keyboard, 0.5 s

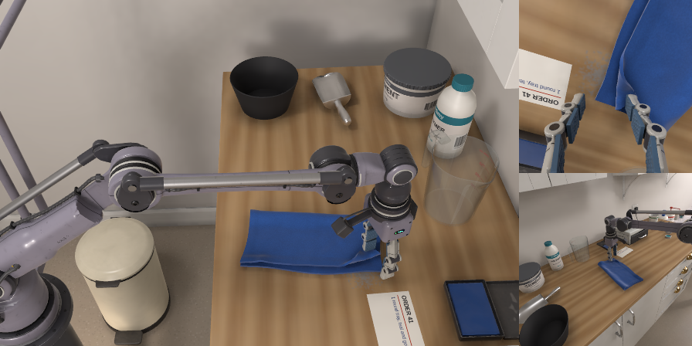R 187 828 571, 0 100 -1, -35 1 94, 54. Camera 1761, -3 72 69, 100 4 0

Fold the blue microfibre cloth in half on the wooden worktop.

> d12 f5 s33 x25
